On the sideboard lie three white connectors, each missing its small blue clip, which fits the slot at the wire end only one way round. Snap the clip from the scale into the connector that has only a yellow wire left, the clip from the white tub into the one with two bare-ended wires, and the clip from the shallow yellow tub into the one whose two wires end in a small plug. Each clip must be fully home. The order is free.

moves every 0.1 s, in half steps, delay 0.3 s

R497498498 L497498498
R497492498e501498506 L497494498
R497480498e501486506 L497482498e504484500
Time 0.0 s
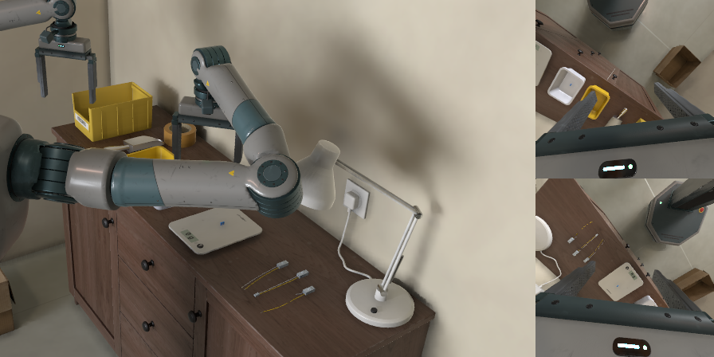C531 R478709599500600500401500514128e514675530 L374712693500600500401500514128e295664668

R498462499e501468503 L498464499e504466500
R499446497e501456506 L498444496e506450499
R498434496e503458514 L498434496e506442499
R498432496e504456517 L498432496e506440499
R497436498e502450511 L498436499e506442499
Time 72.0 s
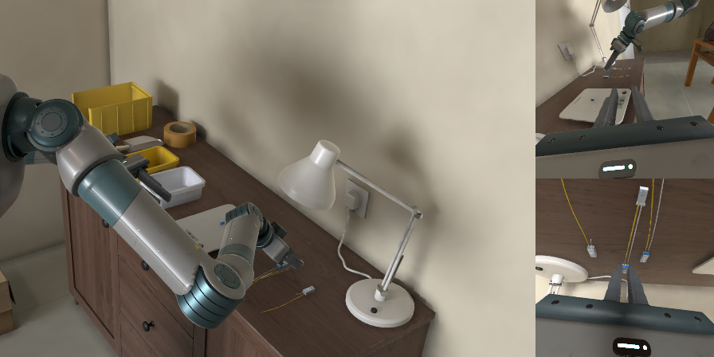C531 R537775605553573544442493581013e487712493 L448758641577523440439500421030e321729643

R498512499
hold
hold
hold
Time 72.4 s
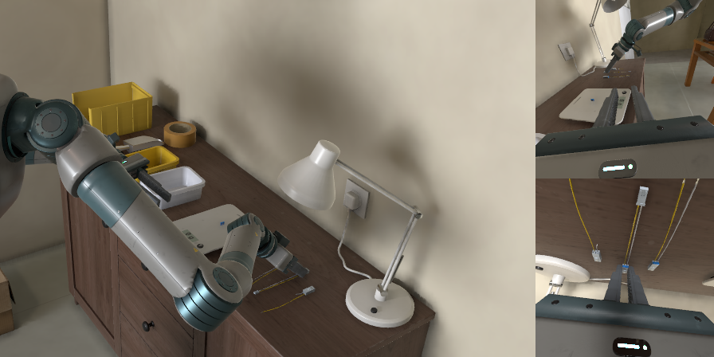C531 R541781604557570543440500580013e486715494 L448758641577523440439500421030e321729643

R498498499501500498517
hold
hold
hold
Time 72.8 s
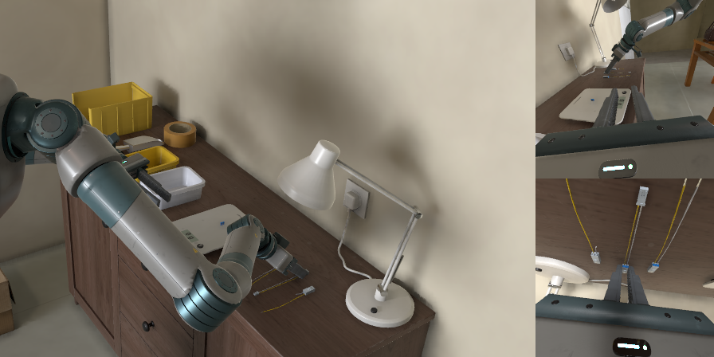C531 R541782604557570543440500580013e486716494 L448758641577523440439500421030e321729643

R498494496
R498478496
R500460493
R503454473
R509460449
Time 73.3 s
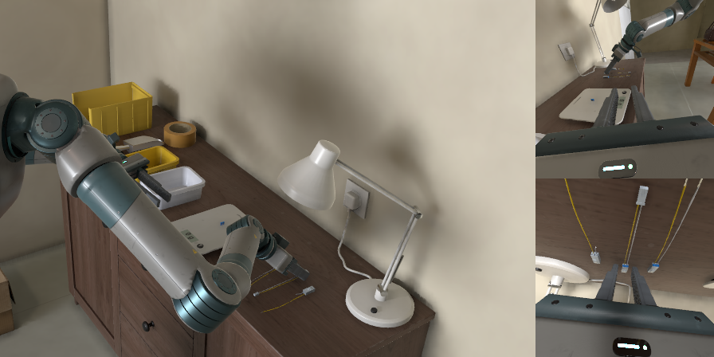C531 R541782604557570543440500580030e485716494 L448758641577523440439500421030e321729643

R511480427e469482445
R513492420e447510445
R512502429500500500500e440528453
R508502446e452524467
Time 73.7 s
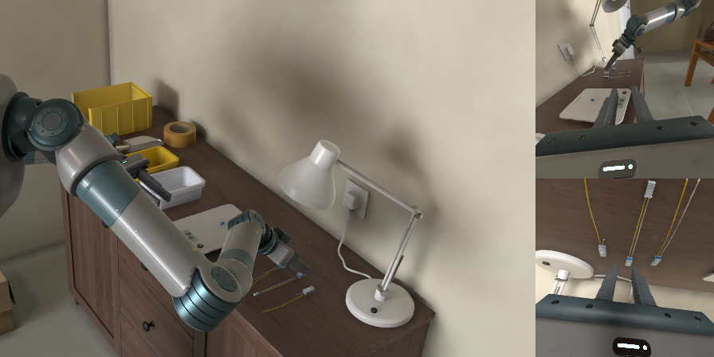C531 R542776601557570543440500580030e485712490 L448758641577523440439500421030e321729643

R506502468
hold
hold
hold
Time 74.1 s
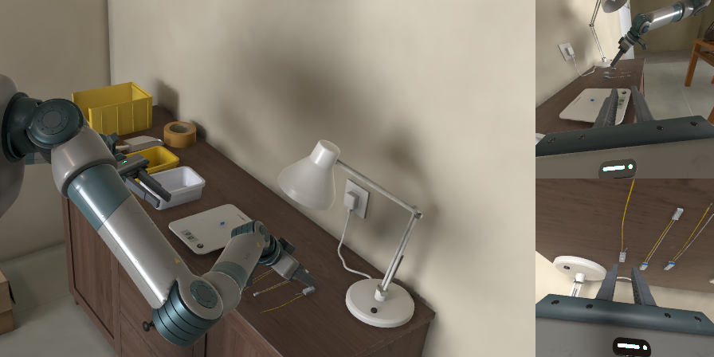C531 R544776589557570543440500580030e477714481 L447758641577523440439500421030e321729643

hold
R497512498 L499492497499500497500
R496528500 L500488496498500496500
R496536500
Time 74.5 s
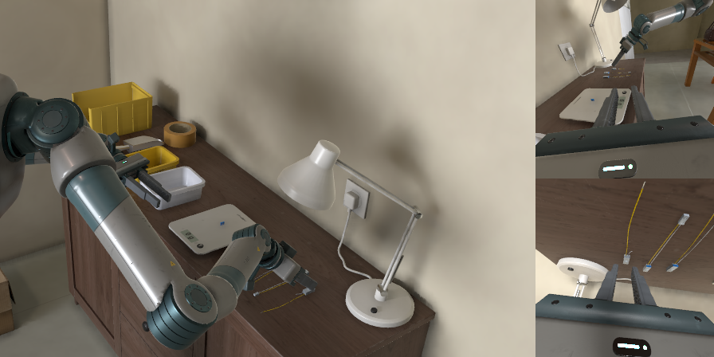C531 R545776587557570543440500580030e475714480 L448758641577523440439500421030e321729642

R496534500
R497522498 L499496497
hold
hold
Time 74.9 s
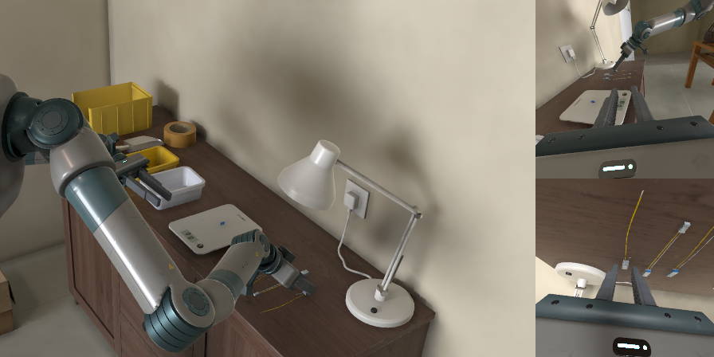C531 R544781588557570543440500580030e474717481 L448757641577521440439500421030e321730642

hold
R498498499499500502470
hold
R498498499
hold
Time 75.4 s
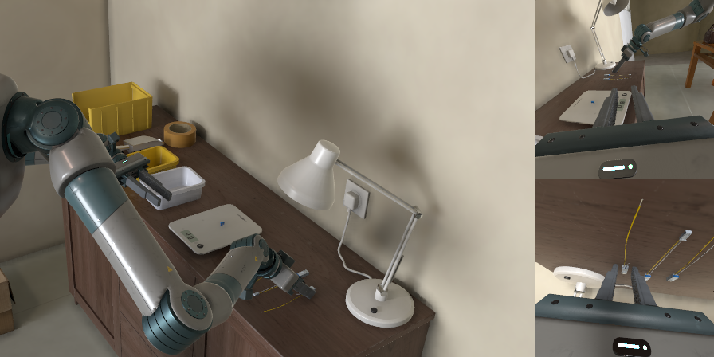C531 R544783587557570543440500580030e473718481 L448757641577521440439500421030e321730642

R497486498502502501500
R497466498503504507500
R481448507508508514500e510484495
R455442519513510525500e497506501
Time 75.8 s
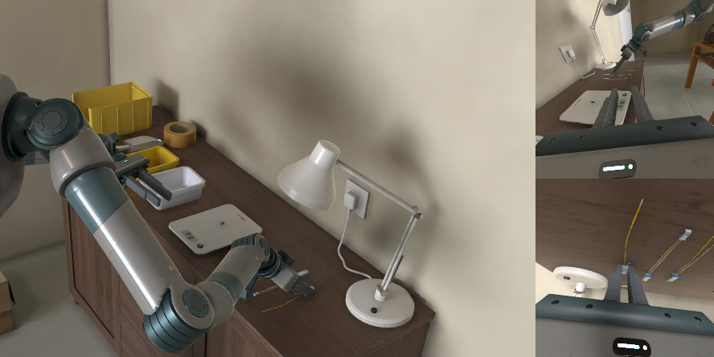C531 R544783588556571543440500580013e474718482 L448757641577521440439500421030e321730642

R423450532516514531500e487526509
R399462543520518536500e483538515
R385470550520518539500
R379476553519520541500
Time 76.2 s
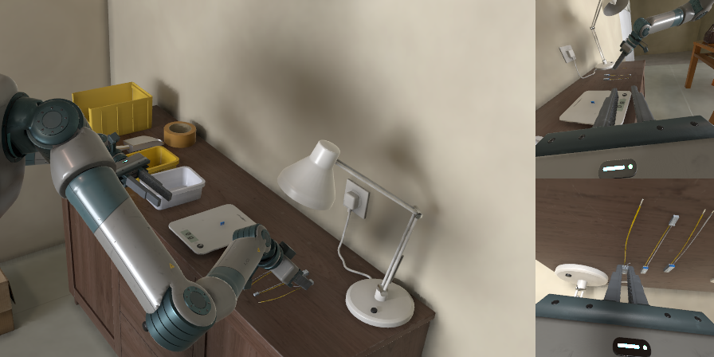C531 R542777589553573543443493582013e474716481 L448757640577521440439500421030e321730642

R379478553519518541500
R383478554518520542500
R388478550515518543500e499538539
R396478548513518544500e511526542
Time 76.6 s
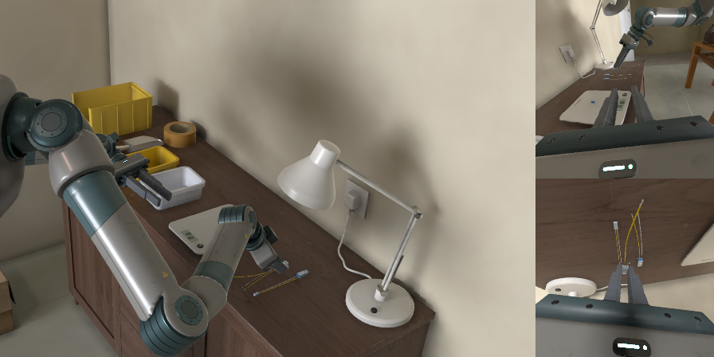C531 R527772595543577546454475585013e471723484 L448757641577521440439500421030e321730642

R403480545510516544500e525510542
R408482544506516546500e528510546
R415482541503516547500e527514550
R420482540503516547500e522518554
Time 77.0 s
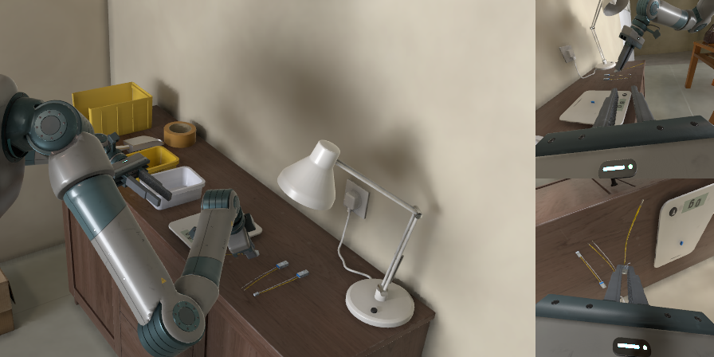C531 R506768605528582550474456586013e470730490 L448757641577521440439500421030e321730642

R426482538501516548500
R430482536501514548500
R435482535498514548500
R436482533498512548500
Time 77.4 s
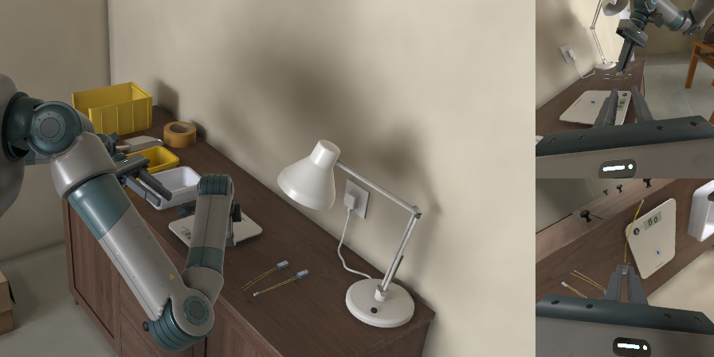C531 R492765612511586551495450586013e474732497 L448757641577521440439500421030e321730642

R439482532496512547500
R442482532496512547500
R445480531496512547500
R447480531496512547500
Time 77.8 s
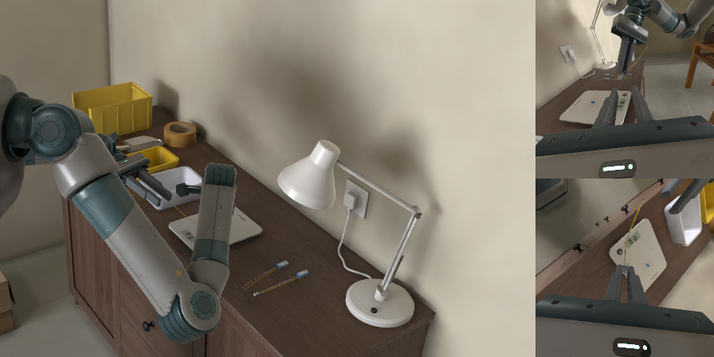C531 R481763619492586550517452586013e477735506 L448757641577521440439500421030e321730642

R446480530496512547500
R447480531494510546500
R447478531493510548500
R446478532493512548500
